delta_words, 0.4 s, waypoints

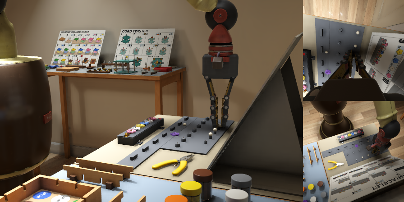R 181 256 947, 0 100 1, 98 0 -22, 8. Camera 287, 0 21 98, 100 2 0

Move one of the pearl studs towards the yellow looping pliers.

R left 12 up 24 away 2 close 8
